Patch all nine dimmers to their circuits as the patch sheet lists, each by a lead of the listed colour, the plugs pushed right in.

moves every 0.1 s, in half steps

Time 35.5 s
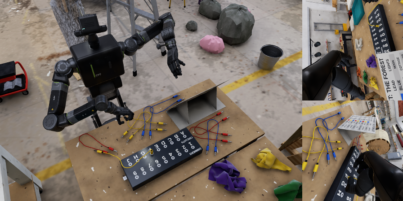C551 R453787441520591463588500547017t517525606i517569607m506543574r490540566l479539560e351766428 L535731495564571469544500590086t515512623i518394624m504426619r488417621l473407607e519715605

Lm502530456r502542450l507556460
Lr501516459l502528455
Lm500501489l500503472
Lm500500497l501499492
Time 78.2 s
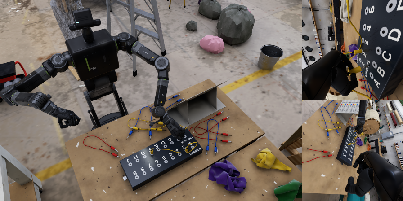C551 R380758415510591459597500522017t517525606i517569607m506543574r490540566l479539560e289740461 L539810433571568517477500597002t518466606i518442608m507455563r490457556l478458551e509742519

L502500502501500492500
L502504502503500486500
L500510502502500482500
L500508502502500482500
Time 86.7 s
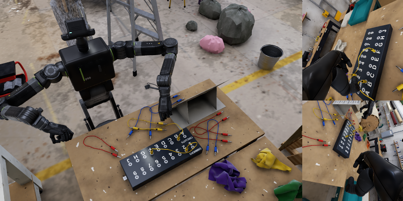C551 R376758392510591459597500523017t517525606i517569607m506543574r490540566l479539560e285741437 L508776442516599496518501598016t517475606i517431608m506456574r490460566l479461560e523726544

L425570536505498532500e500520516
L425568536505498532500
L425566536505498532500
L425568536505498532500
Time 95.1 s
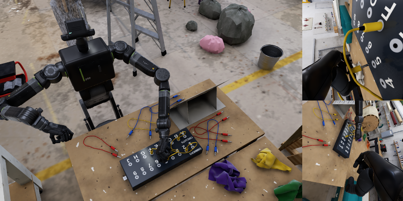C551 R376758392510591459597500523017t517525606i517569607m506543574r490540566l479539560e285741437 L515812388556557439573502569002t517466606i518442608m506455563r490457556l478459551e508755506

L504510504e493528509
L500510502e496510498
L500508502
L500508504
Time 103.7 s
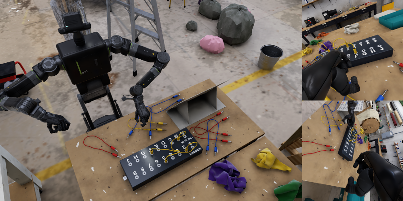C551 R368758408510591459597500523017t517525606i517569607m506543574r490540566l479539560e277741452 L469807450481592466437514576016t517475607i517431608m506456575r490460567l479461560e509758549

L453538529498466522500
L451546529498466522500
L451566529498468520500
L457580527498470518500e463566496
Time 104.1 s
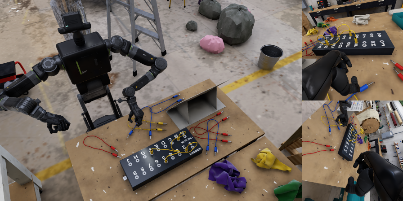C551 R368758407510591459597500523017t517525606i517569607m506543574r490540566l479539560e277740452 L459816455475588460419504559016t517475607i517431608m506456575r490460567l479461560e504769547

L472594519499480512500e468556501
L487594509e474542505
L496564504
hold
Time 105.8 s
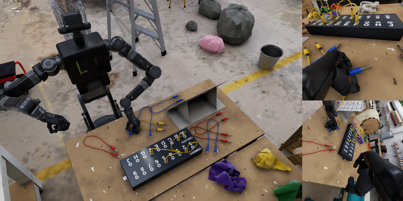C551 R368758408510591459597500523017t517525606i517569607m506543574r490540566l479539560e277740452 L454842455476586456413500549016t517475607i517431608m506456574r490460567l479461560e494783547

hold
hold
Lt501495500i501505500
hold
Li500505500
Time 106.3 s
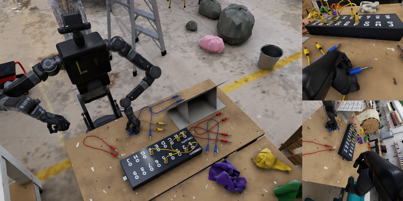C551 R368758407510591459597500523017t517525606i517569607m506543574r490540566l479539560e277740452 L454842455476586456413500549011t517472607i518435608m506456574r490460567l479461560e494783547

Li500505500
Lt500499499i501505500
Lt500498500i501505500
Lt500497500i501505500
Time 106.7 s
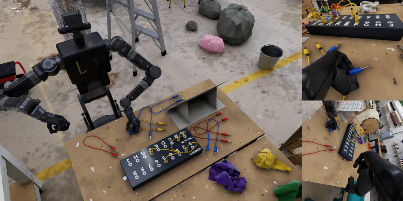C551 R368758407510591459597500523017t517525606i517569607m506543574r490540566l479539560e277740452 L454842455476586456413500549006t518470606i519440608m506456574r490460567l479461560e494783547

Li500502500
L500500502t501494497i501506497m500500499r500500498l500500499
Lt501487493i502512492m500500497r500500497l500500497
Lt502482490i503517489r500500497l501500497
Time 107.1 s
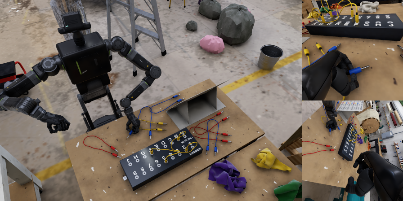C551 R368758408510591459597500523017t517525606i517569607m506543574r490540566l479539560e277740452 L454842455476586456413500549003t518467606i518442607m506456573r490460565l479461558e494783547

Lm500500497r500500497
Lm500500497r500500497l501499497
L502494502m500500497r500500497
L502470502500504500500m500500497r500500497l500500498e516482496
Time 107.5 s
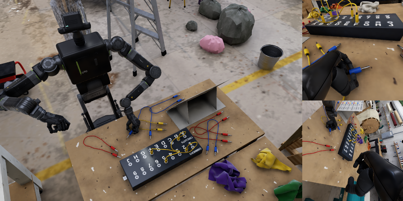C551 R368758408510591459597500523017t517525606i517569607m506543574r490540566l479539560e277740452 L454842456476586456413500549002t518467606i519442608m506456569r490460561l479460555e494783547

L502440502500512500500i503517489m500500497r500500497l500500498e528464497
L502408504502522500500e543444504
L507388505502532500500m500500497r500499498l500499498e550428513
L509374511502540498500e555414522
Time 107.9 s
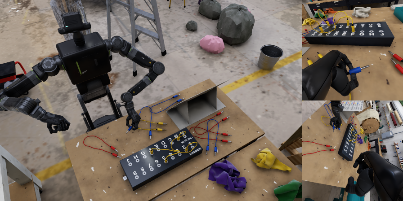C551 R368758407510591459597500523017t517525606i517569607m506543574r490540566l479539560e277741452 L454826456470587460420500560002t518466606i518442608m506456566r490460558l479460553e502773547

L514368517504542498500e554404531
L517366524504542498500m500499498r499499499l500499499e548398537
L519362528504542498500e541396544
L519362532504540496500e531400547
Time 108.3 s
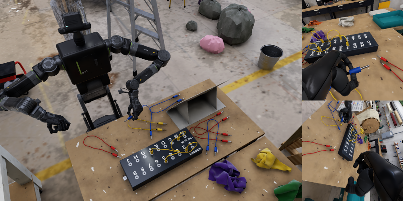C551 R368759407510591459597500523017t517525606i517569607m506543574r490540566l479539560e277741452 L457800461463589472441500581003t518466606i518442608m506455563r490459557l478459551e512753555

L521360532504540496500r500499499
L522362534504540496500
L522360534503540494500
L522362534503538492500
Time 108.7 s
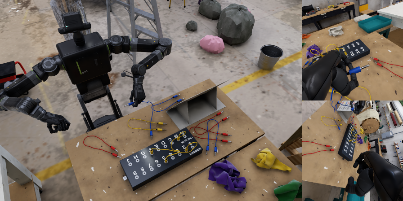C551 R368758408510591459597500523017t517525606i517569607m506543574r490540566l479539560e277741452 L461772468461591485464500593003t518466606i518442608m506455563r490458556l478458551e515737564

L521360532503536492500
L521360530503536492500
L519360528503534492500e499454494
L517366526501532490500e498456482
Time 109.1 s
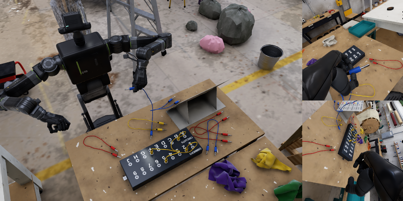C551 R368758408510591459597500523017t517525606i517569607m506543574r490540566l479539560e277741452 L465745475465593495488500599003t518466606i518442608m506455563r490458556l478458551e515727566

L512378521501528490500e497456474
L510398515501524492500
L507414511501518492500
L503428508501516494500
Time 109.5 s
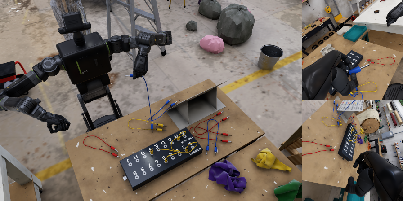C551 R368758408510591459597500523017t517525606i517569607m506543574r490540566l479539560e277741452 L467724478471596501505500600002t518466606i518442608m506455563r490458556l478458551e514720561

L496436502499514494500
L490442497499512494500
L481446492499510494500
L472452487499510494500
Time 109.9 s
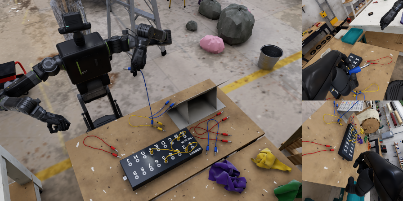C551 R368758408510591459597500523017t517525606i517569607m506543574r490540566l479539560e277741452 L466712478475597503514500599002t518466606i518442608m506455563r490458556l478458551e513714553

L466456481499512494500
L459466476499512492500
L455474473497512492500
L453484473497510492500e479470458
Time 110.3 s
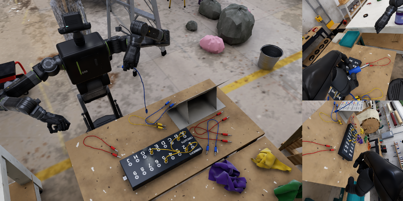C551 R368758407510591459597500523017t517525606i517569607m506543574r490540566l479539560e277741452 L458705473480598505522500598002t518466606i518442608m506455563r490458556l478458551e509708543

L453488473497510494500
L453492473497510494500
L451494471497510494500
L453498471497510494500
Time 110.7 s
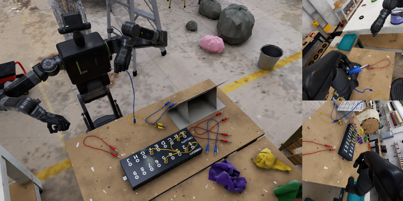C551 R368758407510591459597500523017t517525606i517569607m506543574r490540566l479539560e277741452 L448703467485599505529500596002t518466606i518442608m506455563r490458556l478458551e505703535

L453502473497510494500
L455506473497510492500
L455508471497508492500
L452516469495510492500
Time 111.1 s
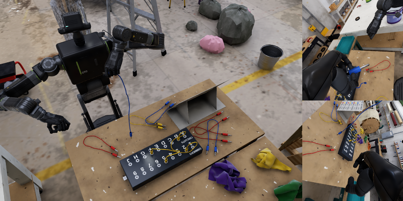C551 R368758407510591459597500523017t517525606i517569607m506543574r490540566l479539560e277741452 L439705460490599504535499594002t518466606i518442608m506455563r490458556l478458551e499701526

L452526469495510492500e476496464
L456550468495512490500e482508468
L467572469493514489500e493524473
L493600475490516485500e511546487
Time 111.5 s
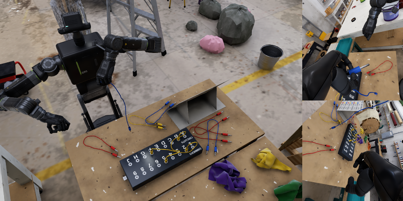C551 R368758407510591459597500523017t517525606i517569607m506543574r490540566l479539560e277741452 L430714453497600502543500590002t518466606i518442608m506455563r490458556l478458551e496702519

L524616481490518483500e526562503
L556620480490518483500e536572518
L576612474488518483500e535570524
L587600469486516481500e534564533
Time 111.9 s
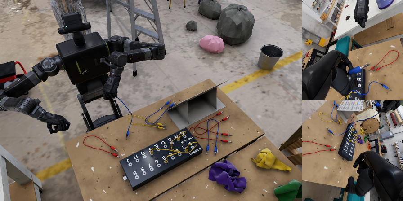C551 R368758407510591459597500523017t517525606i517569607m506543574r490540566l479539560e277741452 L440738447509599494554500584002t518466606i518442608m506455563r490458556l478458551e502716522

L593592466486516479500e530558535
L598586461484514480500
L602582461484514480500
L608580460484512480500
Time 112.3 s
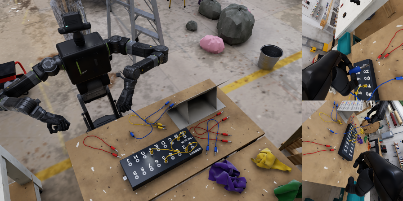C551 R368758407510591459597500523017t517525606i517569607m506543574r490540566l479539560e277740452 L460757439522596483563500578002t518466606i518442608m506455563r490458556l478458551e507727528

L608576460482512480500
L610576458480510480500
L610576458480510480500
L608576460480508478500e504538518
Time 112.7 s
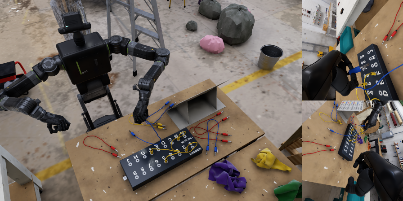C551 R368758407510591459597500523017t517525606i517569607m506543574r490540566l479539560e277740452 L482772429532589469568500573002t518466606i518442608m506455563r490458556l478458551e509737533

L606578461478508478500e501536514
L602582461476506478500
L598588461476506478500
L585594467476504478500
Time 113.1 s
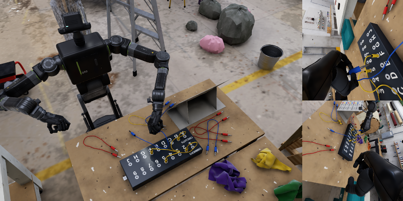C551 R368758407510591459597500523017t517525606i517569607m506543574r490540566l479539560e277741452 L504789420543578455572500569002t518466606i518442608m506455563r490458556l478458551e508746534

L571598472478504480500
L546596481484502486500
L525580489
L508548497
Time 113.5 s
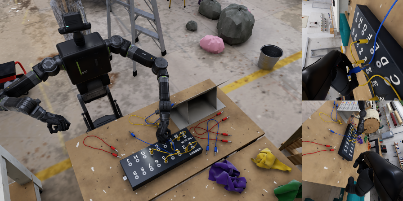C551 R368758407510591459597500523017t517525606i517569607m506543574r490540566l479539560e277741452 L515808416550568447573500568002t518466606i518442608m506455563r490458556l478458551e504757532

hold
hold
hold
hold
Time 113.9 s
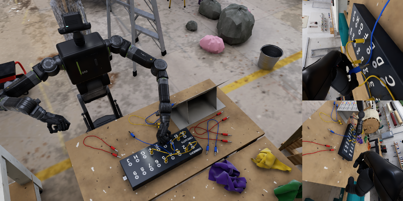C551 R368758407510591459597500523017t517525606i517569607m506543574r490540566l479539560e277740452 L515810416550568446573500568002t518466606i518442608m506455563r490458556l478458551e504758532

hold
hold
L498498500
hold
L498496502
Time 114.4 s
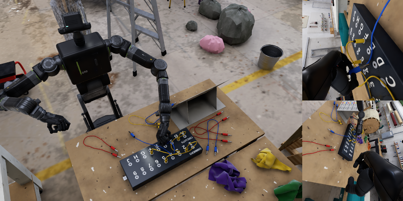C551 R368758407510591459597500523017t517525606i517569607m506543574r490540566l479539560e277741452 L515810415550568446573500568002t518466606i518442608m506455563r490458556l478458551e504758531

hold
hold
L500498502
L500504502500500496500
L502514502497500488500
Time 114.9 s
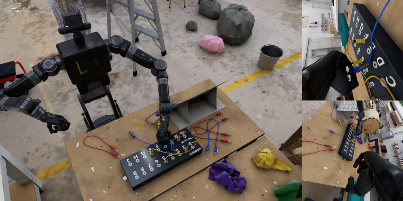C551 R368758407510591459597500523017t517525606i517569607m506543574r490540566l479539560e277741452 L515810415551567446573500568002t518466606i518442608m506455563r490458556l478458551e504758532

L500520502497500486500e498502498
L500518504
L500512502t501484492r500499499
L500512502
